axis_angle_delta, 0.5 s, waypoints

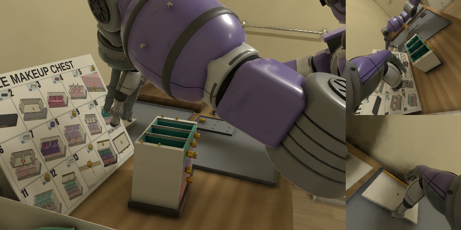R 747 -158 52, 5 0 -100, 100 -1 5, 96, tips 15 -13 122, 21 107 123, 4 109 124, -13 111 120. L 516 297 229, 20 4 -98, -17 99 0, 24, tips 15 -27 124, 21 -66 126, 4 -66 126, -13 -66 121. Base. Camera 280 816 426, 25 -92 -32, -95 -29 9

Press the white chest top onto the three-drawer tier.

right position: 0.1 0.1 -0.3; rotation: 0.32 -0.73 -0.61 0.1; thumb: 0.0 -0.3 -0.1; index: 0.0 0.3 -0.1; middle: 0.0 0.2 0.0; ring: 0.0 0.0 0.0
left position: 0.0 0.0 0.0; thumb: 0.0 0.0 0.0; index: 0.0 0.0 0.0; middle: 0.0 0.0 0.0; ring: 0.0 0.0 0.0
base: 0.0 0.0 0.0
